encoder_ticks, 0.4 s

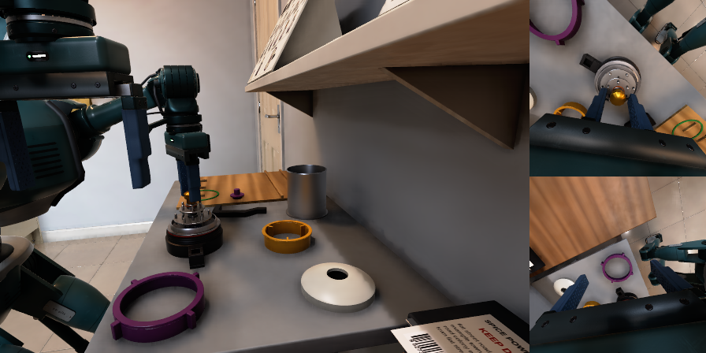R joints 155 77 -123 109 -66 115 135, 330 -394 221, -1 0 -100, -98 20 1, 110. L joints 110 -5 -95 77 -69 88 106, 403 -113 113, 0 0 -100, -42 91 0, 38. Torso joints 266. Base. Camera 466 -706 286, 14 96 -25, 99 -16 -4
3815,2920,649,3288,1298,3357,3588,110,3296,1989,972,2926,1259,3054,3256,38,266,0,0,2048

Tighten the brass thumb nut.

3815,2919,649,3288,1298,3357,3588,110,3330,1987,931,2927,1303,3021,3698,38,266,0,0,2048
